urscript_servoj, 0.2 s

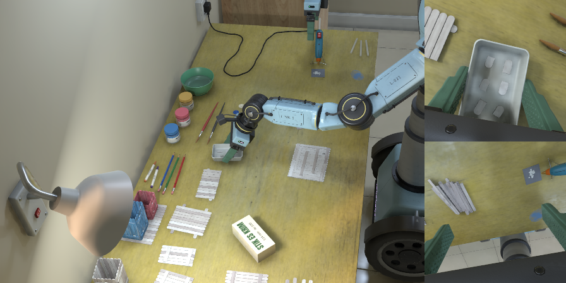R joints 88 10 -76 90 -92 103 -100, 421 14 277, 0 0 -100, 0 -100 0, 110. L joints 49 30 -44 53 38 -57 25, 648 376 20, 49 10 -87, 19 -98 0, 64. Torso joints 270. Camera 240 1619 1312, 25 -68 -69, -96 -25 -10
servoj([1.5432, 0.1725, -1.3319, 1.5772, -1.5973, 1.8051, -1.7433]) # right
rq_move(0) # right
servoj([0.8551, 0.5322, -0.7659, 0.9274, 0.6573, -0.9992, 0.4371]) # left
rq_move(106) # left
set_torso([0.270])

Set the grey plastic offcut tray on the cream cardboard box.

servoj([0.8564, 0.5379, -0.7641, 0.9421, 0.6574, -1.0111, 0.4412]) # left
rq_move(115) # left
